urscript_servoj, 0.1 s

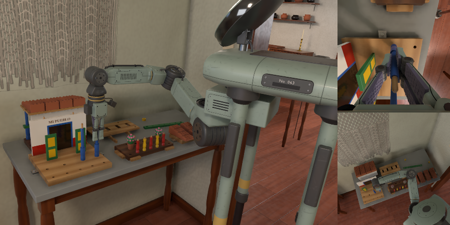R joints 40 108 -81 108 110 -93 0, 662 132 94, 0 0 -100, -94 34 0, 9. Torso joints 553. Base. Camera -108 941 590, 45 -83 -33, -86 -50 7
servoj([0.7037, 1.8895, -1.4050, 1.8901, 1.9242, -1.6223, 0.0025])
rq_move(236)
set_torso([0.553])
set_base([0.000, 0.000, 0.0000])

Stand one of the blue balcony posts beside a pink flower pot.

servoj([0.7047, 1.8946, -1.3962, 1.8860, 1.9317, -1.6302, 0.0008])
rq_move(254)
